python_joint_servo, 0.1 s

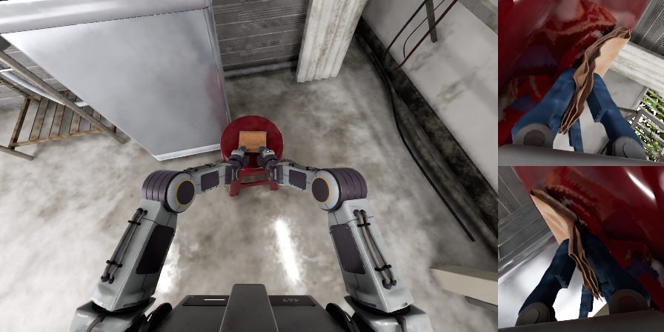R joints 96 -7 16 75 1 35 -98, 556 -59 437, 80 25 -54, -56 0 -83, 3. L joints 94 -10 21 71 8 34 -96, 555 28 437, 80 -24 -54, 56 0 83, 3. Torso joints 99. Base. Head 0 69. Camera 216 0 1116, 36 0 -93, 0 -100 0
right.servo_j([1.672, -0.114, 0.288, 1.307, 0.025, 0.608, -1.703])
right.gripper.move(0.003)
left.servo_j([1.640, -0.170, 0.364, 1.239, 0.137, 0.589, -1.680])
left.gripper.move(0.003)
torso.move(0.099)
base.move(0.000, 0.000, 0.000)
head.move(0.002, 1.200)

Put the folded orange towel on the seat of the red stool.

right.servo_j([1.688, -0.111, 0.287, 1.327, 0.024, 0.620, -1.702])
right.gripper.move(0.014)
left.servo_j([1.658, -0.166, 0.375, 1.257, 0.154, 0.592, -1.670])
left.gripper.move(0.014)
